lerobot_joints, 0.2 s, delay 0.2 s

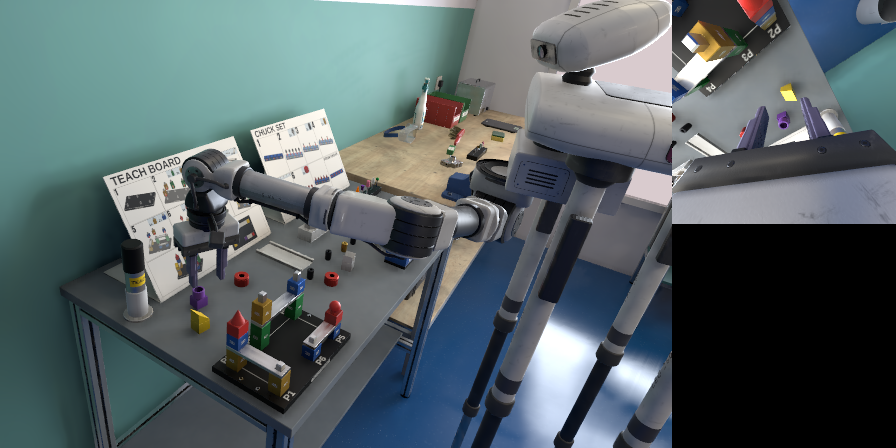R joints -73 103 92 73 77 91 32, 737 362 1031, 1 0 -100, 52 85 0, 46. Torso joints 677. Base. Camera 292 1009 1579, 26 -85 -47, -93 -35 12
{"j1.pos": -73.1, "j2.pos": 102.7, "j3.pos": 92.0, "j4.pos": 72.7, "j5.pos": 77.0, "j6.pos": 91.5, "j7.pos": 31.8, "grip.pos": 42, "t1.pos": 677.1, "forward.pos": 0.0, "left.pos": 0.0, "turn_left.pos": 0.0}

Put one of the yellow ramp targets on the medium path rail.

{"j1.pos": -69.7, "j2.pos": 99.2, "j3.pos": 96.0, "j4.pos": 71.5, "j5.pos": 79.4, "j6.pos": 86.7, "j7.pos": 15.6, "grip.pos": 42, "t1.pos": 677.1, "forward.pos": 0.0, "left.pos": 0.0, "turn_left.pos": 0.0}
